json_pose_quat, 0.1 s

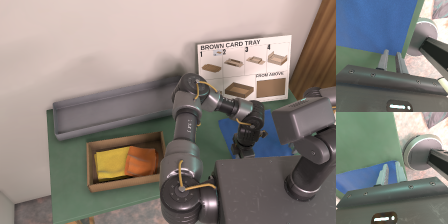R 434 -239 32, 0 0 -100, -99 -15 0, 20. L 396 -8 33, 1 0 -100, -99 -16 -1, 21. Base. Camera -242 295 1203, 61 -2 -79, -6 -100 -2
{"right": {"position": [0.434, -0.239, 0.032], "rotation": [0.002, -0.759, 0.652, -0.001], "gripper": 0.020}, "left": {"position": [0.396, -0.008, 0.033], "rotation": [0.003, -0.760, 0.650, -0.003], "gripper": 0.021}, "base": [0.000, 0.000, 0.000]}

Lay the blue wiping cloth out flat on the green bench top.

{"right": {"position": [0.451, -0.233, 0.053], "rotation": [0.001, -0.763, 0.647, 0.000], "gripper": 0.023}, "left": {"position": [0.411, -0.004, 0.054], "rotation": [0.003, -0.765, 0.644, -0.003], "gripper": 0.026}}
